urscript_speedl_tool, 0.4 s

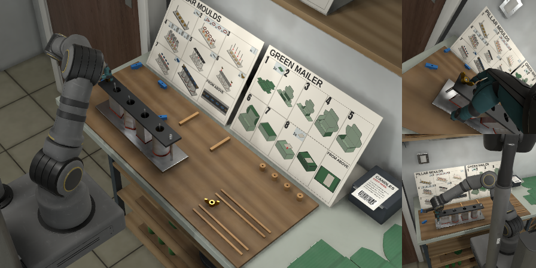R -309 1215 1423, 0 100 0, 86 0 52, 47, tips 13 -1 105, 13 81 105, 5 37 62. Base. Camera 1349, 1 71 70, 100 -1 0

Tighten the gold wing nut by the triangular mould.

speedl(in_tool([0.027, -0.029, 0.001, 0.00, 0.00, 0.00]), a=5)
rq_move(111)
set_thumb([0.000, 0.000, 0.000])
set_index([-0.003, -0.003, 0.001])
set_middle([0.000, 0.000, 0.000])
set_base([0.000, 0.000, 0.000])
